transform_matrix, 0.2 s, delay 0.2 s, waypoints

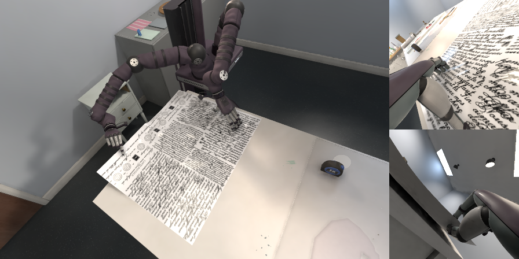R 5 -870 940, 69 -53 -49, 58 0 81, 0, tips 14 35 139, 15 45 142, 7 37 66, -9 36 57, -23 35 52. L 353 -421 893, 2 -1 -100, -90 43 -2, 114, tips 16 48 120, 21 -133 123, 4 -133 123, -12 -134 119, -31 -134 100. Camera 664 -994 1754, -40 42 -81, 83 54 -13
right matrix: 0.432 0.580 0.691 0.005 0.848 0.001 -0.531 -0.870 -0.308 0.815 -0.491 0.940; gripper: 0.000; thumb: 0.014 0.035 0.139; index: 0.015 0.045 0.142; middle: 0.007 0.037 0.066; ring: -0.009 0.036 0.057; little: -0.023 0.035 0.052
left matrix: -0.427 -0.904 0.018 0.353 -0.904 0.427 -0.007 -0.421 -0.001 -0.020 -1.000 0.893; gripper: 0.114; thumb: 0.016 0.048 0.120; index: 0.021 -0.133 0.123; middle: 0.004 -0.133 0.123; ring: -0.012 -0.134 0.119; little: -0.031 -0.134 0.100

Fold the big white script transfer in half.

right matrix: 0.420 0.613 0.669 0.008 0.847 0.000 -0.531 -0.870 -0.326 0.790 -0.519 0.945; thumb: 0.017 0.052 0.134; index: 0.019 0.026 0.133; ring: -0.009 0.035 0.058
left matrix: -0.425 -0.905 0.015 0.353 -0.905 0.425 -0.006 -0.420 -0.001 -0.016 -1.000 0.891; thumb: 0.016 0.047 0.121; middle: 0.004 -0.133 0.124; ring: -0.012 -0.134 0.118
